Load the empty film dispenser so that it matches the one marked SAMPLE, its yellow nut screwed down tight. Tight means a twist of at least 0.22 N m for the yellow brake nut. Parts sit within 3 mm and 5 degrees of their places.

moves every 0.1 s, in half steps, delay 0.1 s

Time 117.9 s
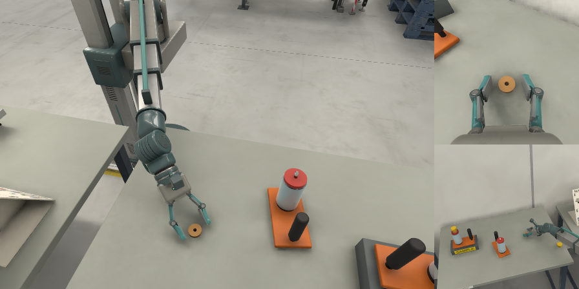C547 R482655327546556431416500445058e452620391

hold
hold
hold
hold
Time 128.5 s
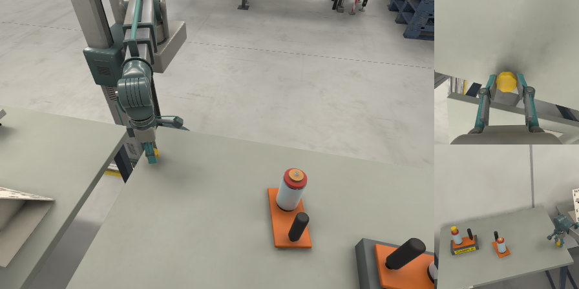C547 R448651386500600500514500401038e444596411

R581440463500470500500
R583446463500460500500
R578456466500454500500
R574462465501452498500
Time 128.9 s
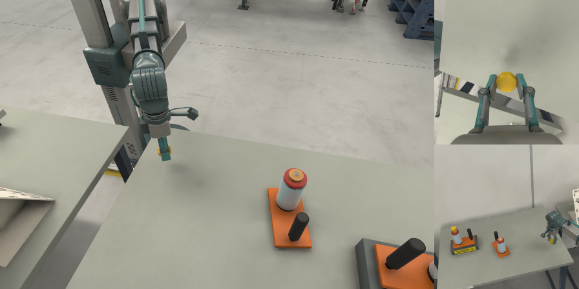C547 R460641380499600500531500405038e454588405

R572466467501452498500
R572466467501452498500
R574466468498452499500
R572468467498452499500
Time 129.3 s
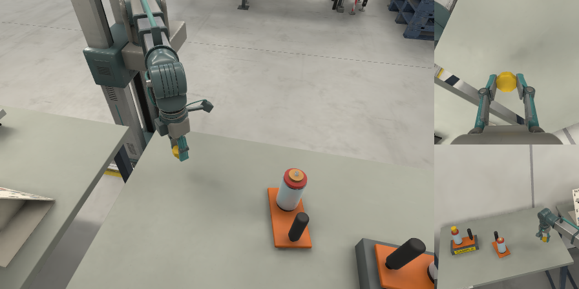C547 R472635374500600501556501417038e464582399

R572468467498452499500
R572470467500452500500
R574470468500452500500
R574470468500452500500
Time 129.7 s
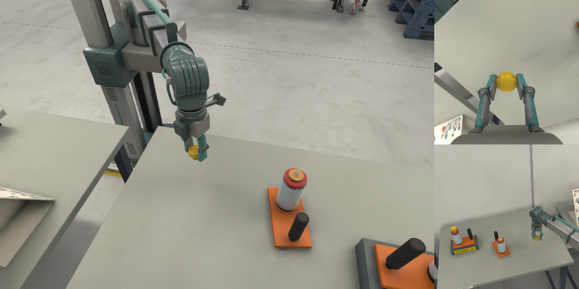C547 R484630369500600500576500435038e475578393

R572470467500452500500
R574470465501452498500
R574472465501452498500
R575472467501452498500
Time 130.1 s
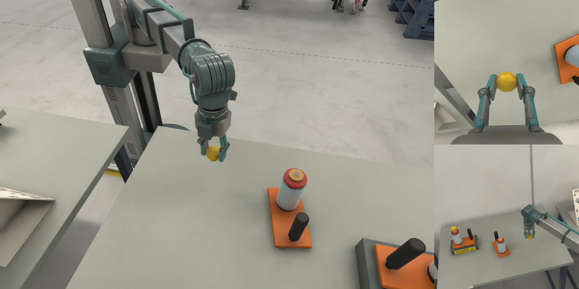C547 R496625363500600500591500459038e486573387

R575472467500452500500
R574472465498452499500
R574472465498452499500
R574472465498452499500
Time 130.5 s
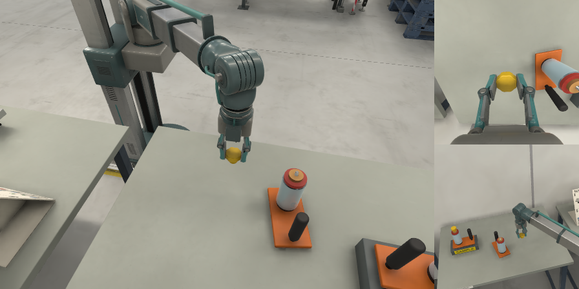C547 R509621358500600500599500485038e497569380

R574474468500452500500
R575474467500452500500
R575476467500452500500
R578474464500452500500
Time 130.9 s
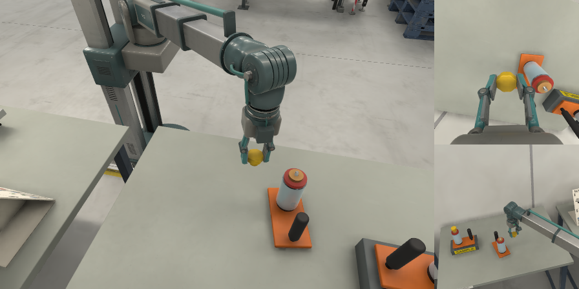C547 R521616352500600500599500513038e508565374

R588474461500456500500
R593476458500462500500
R589482460500474500500
R579490465
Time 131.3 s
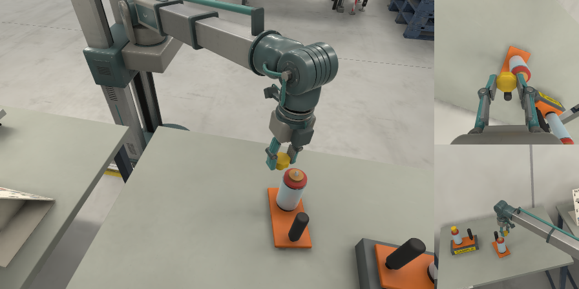C547 R535612345500600500593500536038e521561367

R559496474498494499500
R538500483
R521502491
hold
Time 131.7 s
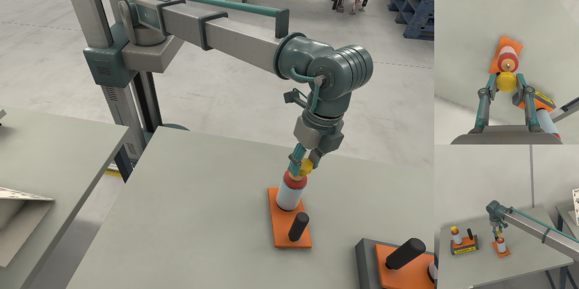C547 R544611341500600500591500540038e531559362

hold
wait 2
R496500507
R493502515
R490506521
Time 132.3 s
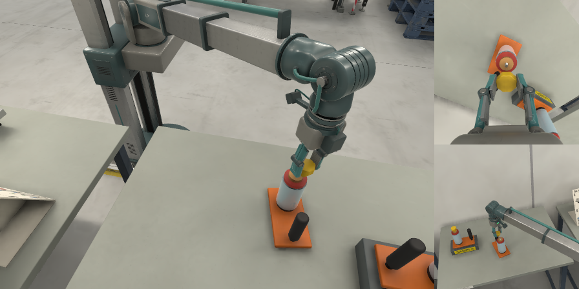C547 R545612341500600500591500540038e532560362

R492510519
R494514513
R496518507
R499520504
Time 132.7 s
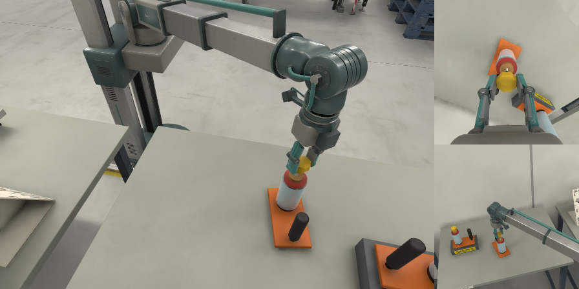C547 R544613344500600500591500540038e531561365

R499520502
R500518500
R500514500
hold
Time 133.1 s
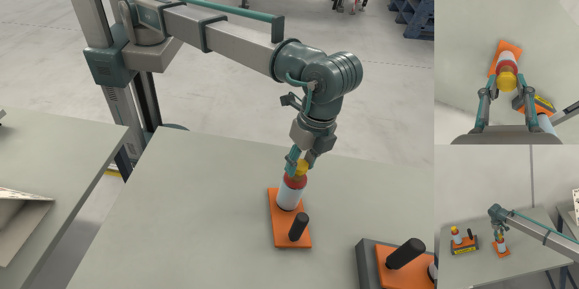C547 R544616344500600500591500540038e531564365

hold
hold
R500502500500544500500
R500502500500588500500
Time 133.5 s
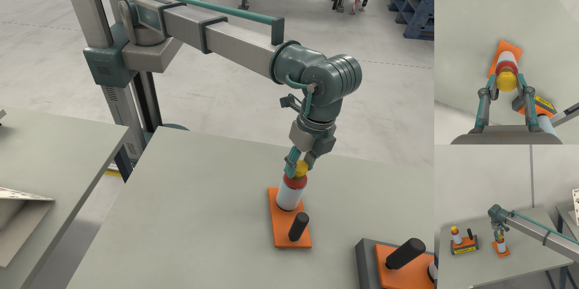C547 R544617344500600500591500540038e531565366

R500502500500624500500
R500502500500636500500
R500502500500640500500
R498502499500640500500
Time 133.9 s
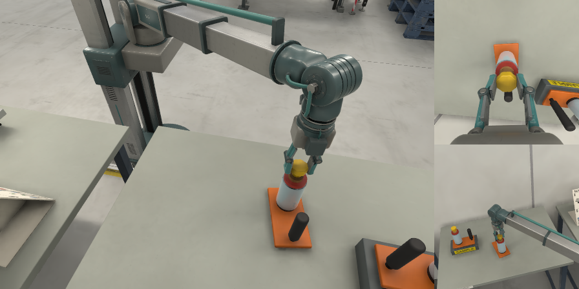C547 R544617344500600500599500485038e531565365

R498502499500640500500
R498502499500640500500
R500502500500640500500
R500502500500640500500
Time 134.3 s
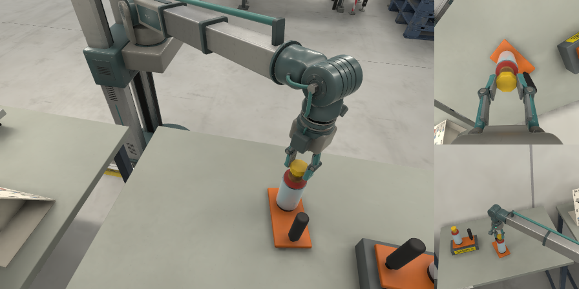C547 R544617344500600500559500419038e531565365

R500502500500640500500
R500502500500640500500
R498502499500640500500
R498502499500634500500
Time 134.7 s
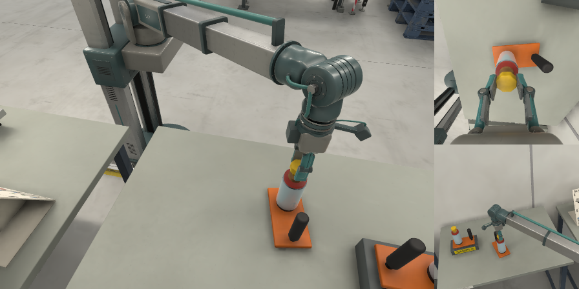C547 R544617344500600500483500401038e531565365

R500502500500598500500
hold
hold
hold
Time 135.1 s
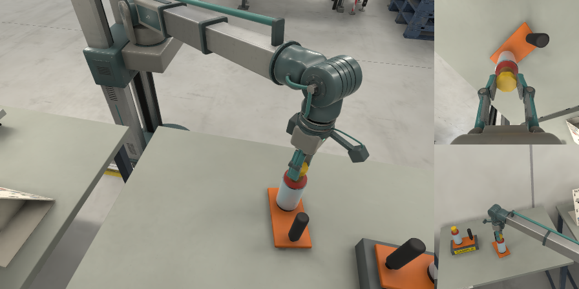C547 R544617344500600500430500429038e531565365

hold
hold
R500502500500500500510
R500502500500500500509
hold
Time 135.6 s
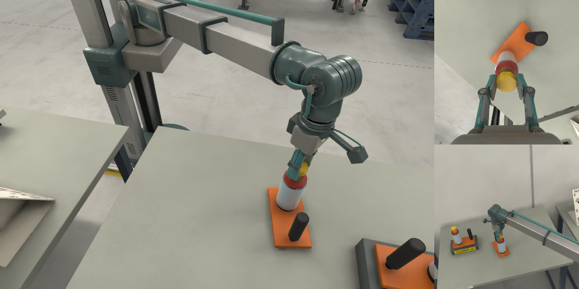C547 R544617344500600500428500430038e531565365

hold
hold
hold
R500500500500474500500
R500500500500430500500
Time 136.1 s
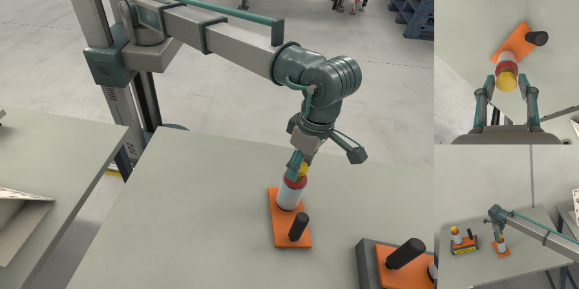C547 R544618344500600500428500430047e531565365

R500500500500390500500
R500500500500366500500
R500500500500358500500
R500500500500354500500
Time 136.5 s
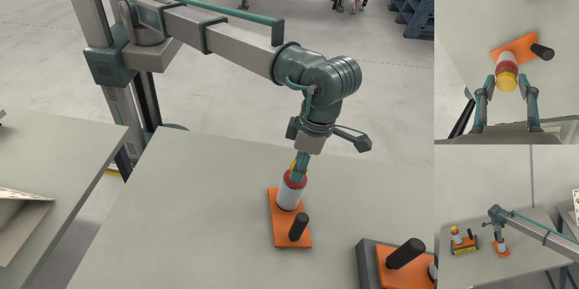C547 R544618344500600500470500405047e531565365

R500500500500354500500
R500500500500354500500
R500500500500354500500
R500500500500354500500
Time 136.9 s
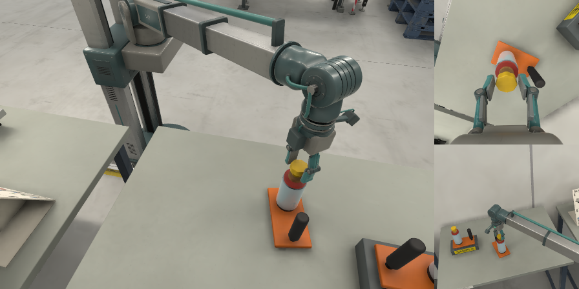C547 R544618344500600500549500413047e531565365

R500500500500356500500
R500500500500356500500
R500500500500356500500
R500500500500354500500
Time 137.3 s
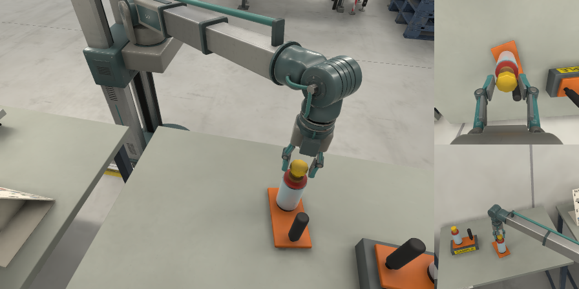C547 R544618344500600500597500477047e531565365

R500500500500354500500
R500500500500354500500
R500500500500354500500
R500500500500354500500
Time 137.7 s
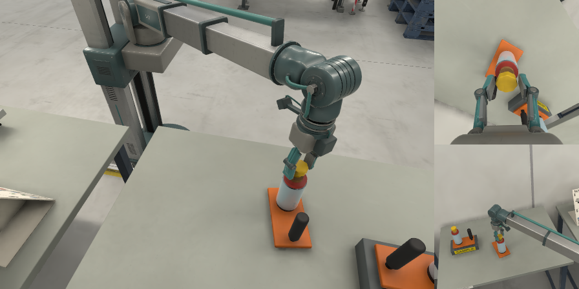C547 R544618344500600500583500556047e531565365

R500500500500354500500
R500500500500356500500
R500500500500356500500
R500500500500356500500
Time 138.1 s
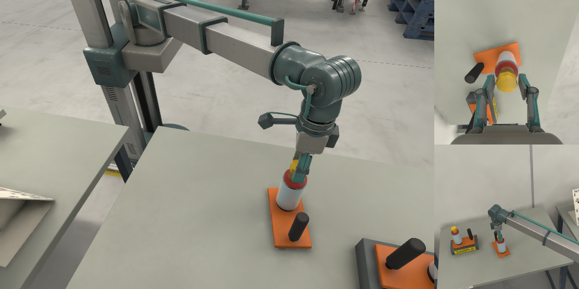C547 R544618344500600500514500599047e531565365

R500500500500354500500
R500500500500354500500
R500500500500354500500
R500500500500354500500
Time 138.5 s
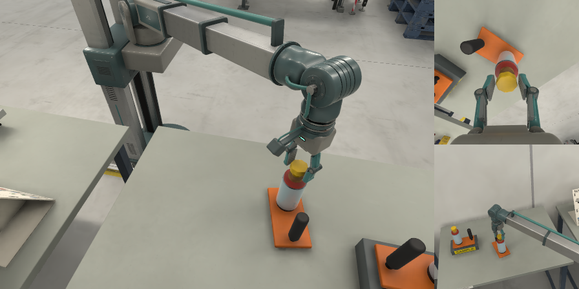C547 R544618344500600500437500578047e531565365

R500500500500354500500
R500500500500354500500
R500500500500380500500
R500500500500424500500
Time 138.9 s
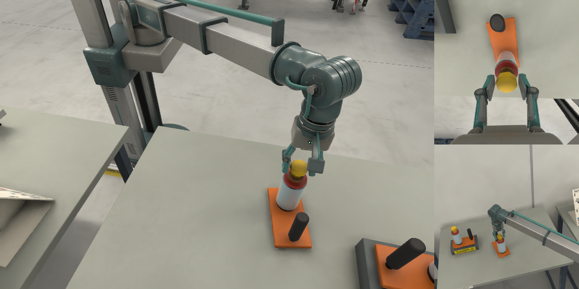C547 R544618344500600500400500506047e531565365

hold
hold
R500500500500498500486
hold
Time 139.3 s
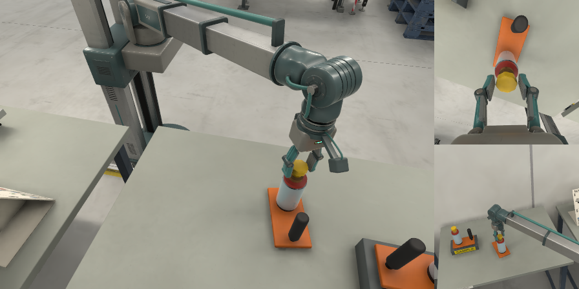C547 R544618344500600500404500473047e531565365

hold
hold
hold
hold
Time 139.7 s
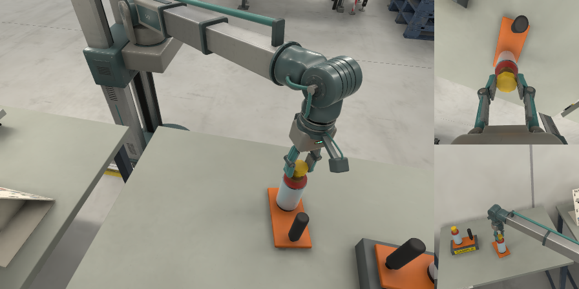C547 R544617344500600500404500473039e531565365

R500500500500524500500
R500500500500568500493
R500500500500610500504
R500500500500636500500
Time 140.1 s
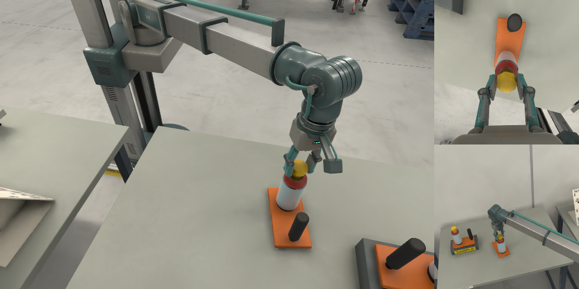C547 R544618344500600500400500493038e531565365

R500500500500644500500
R500500500500646500500
R500500500500646500500
R500500500500646500500
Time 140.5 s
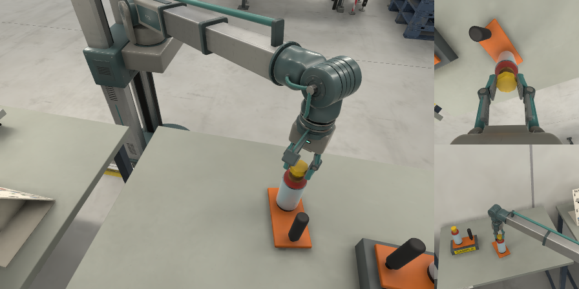C547 R544618344500600500426500567038e531565365

R500500500500644500500
R500500500500644500500
R500500500500646500500
R500500500500646500500
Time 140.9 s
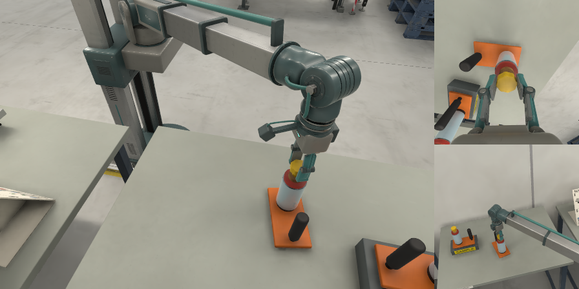C547 R544618344500600500498500600038e530565365

R500500500502646501500
R500500500502646501500
R500500500500646500500
R500500500500646500500
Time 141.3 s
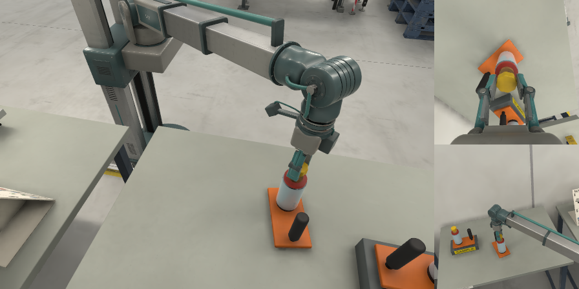C547 R544618344500600500573500569038e531565365

R500500500500646500500
R500500500500646500500
R500500500500646500500
R500500500500646500500
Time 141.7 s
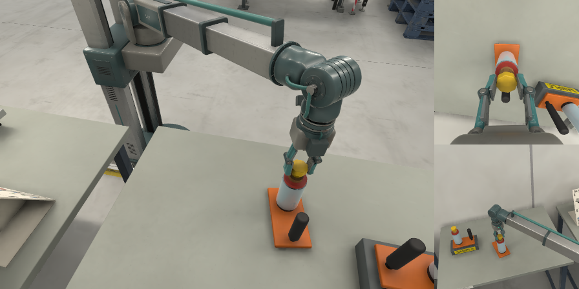C547 R544618344500600500600500493038e531565365

R500500500500646500500
R500500500500644500500
R500500500500644500500
R500500500500646500500
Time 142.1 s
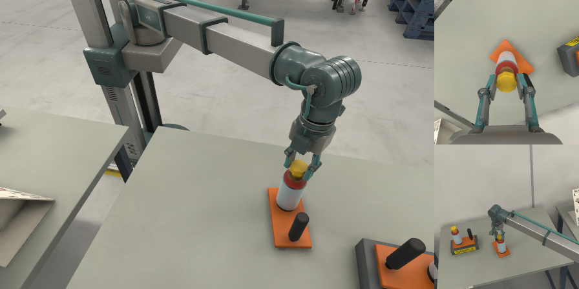C547 R544618344500600500563500422038e531565365

R498500499500646500500
R500500500500646500500
R500500500500646500500
R500500500500646500500
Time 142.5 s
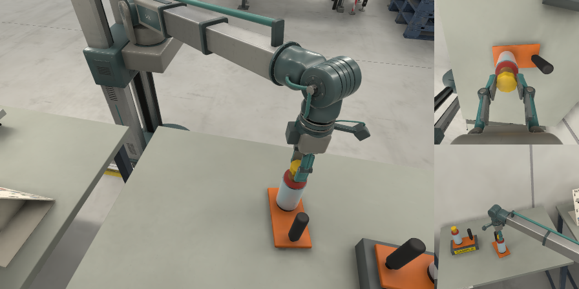C547 R544618344500600500485500401038e531565365

R500500500500620500500
R500500500500576500500
hold
hold
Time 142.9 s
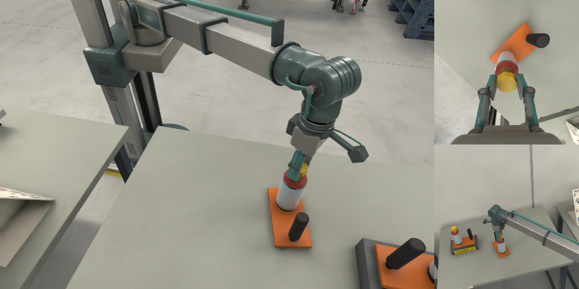C547 R544618344500600500430500428038e531565365

hold
R500500500500502500500
hold
hold
R500500500500500500510
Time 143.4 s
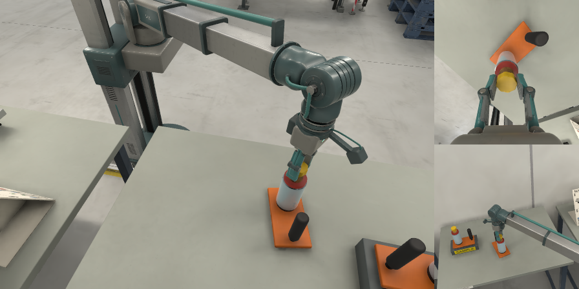C547 R544618344500600500428500430038e531565365

R500500500500500500508
hold
hold
R500500500500492500500
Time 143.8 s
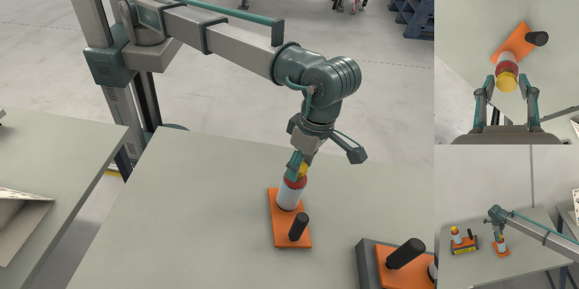C547 R544618344500600500428500430048e531565365

R500500500500454500500
R500500500500410500500
R500500500500374500500
R500500500500360500500
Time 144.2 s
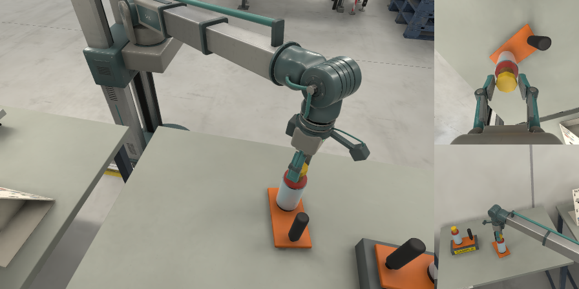C547 R544618344500600500444500417046e531565365

R500500500500356500500
R500500500500354500500
R500500500500354500500
R500500500500354500500
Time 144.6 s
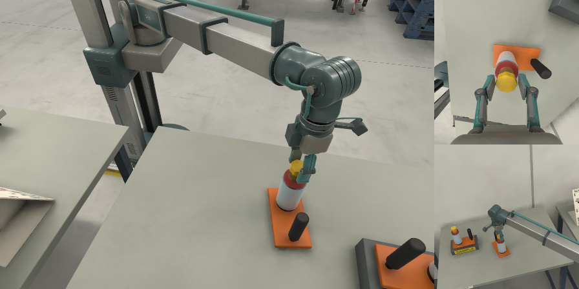C547 R544618344500600500520500402046e531565365

R500500500500356500500
R500500500500356500500
R500500500500354500500
R500500500500354500500
